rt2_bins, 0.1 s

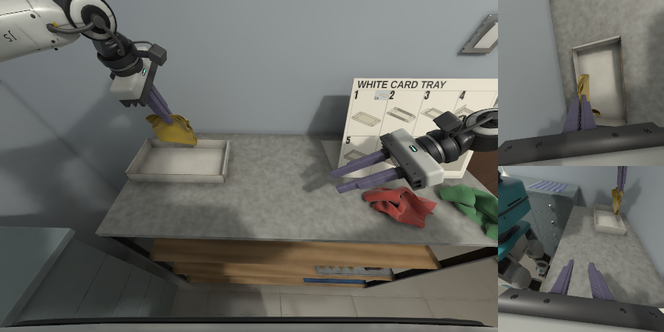R 406 -228 1009, 2 79 -61, 100 -3 -1, 36. L 591 240 1071, 33 -6 -94, -95 1 -33, 3. Base. Head 0 49. Camera 148 0 1357, 66 0 -75, 0 -100 0

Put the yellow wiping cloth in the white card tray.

0 128 128 128 128 128 128 183 133 138 124 127 130 128 255 128 128 128 128 128
